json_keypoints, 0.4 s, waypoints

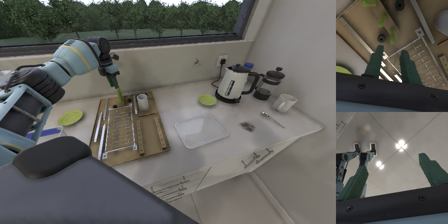R 353 -381 1107, 0 0 -100, 20 -98 0, 90. L 556 581 1016, 0 0 -100, -9 -100 0, 30. Base. Head 26 43. Camera 172 37 1352, 65 33 -68, 45 -90 0
{"right": {"points": [353.7, -381.7, 1227.5, 342.4, -327.8, 1107.7, 364.6, -435.0, 1107.3]}, "left": {"points": [556.0, 581.7, 1136.0, 554.2, 556.5, 1016.1, 558.5, 605.9, 1015.9]}, "base": [0.0, 0.0, 0.000], "head": [0.462, 0.752]}

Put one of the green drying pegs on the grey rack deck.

{"right": {"points": [353.9, -381.8, 1227.4, 342.6, -327.8, 1107.6, 364.7, -435.1, 1107.2]}, "left": {"points": [560.8, 581.5, 1076.9, 558.9, 556.6, 956.9, 563.3, 606.0, 956.8]}}
